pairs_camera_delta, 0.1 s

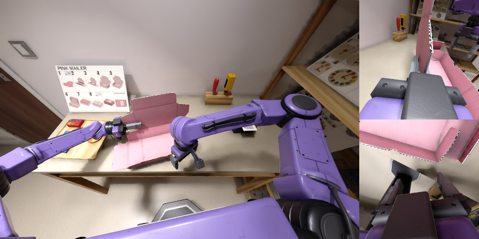R 20 169 524, 1 66 75, 76 -50 42, 91. L -209 21 625, 97 -15 17, 22 76 -61, 7. Base. Camera 617, 0 -64 -77

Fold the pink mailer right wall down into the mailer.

R: position x=+38 y=-17 z=+14 rotation rx=+0.5 ry=-5.8 rz=-6.9 | L: position x=+0 y=+0 z=+0 rotation rx=+0.1 ry=-0.1 rz=+0.2 grip=-6
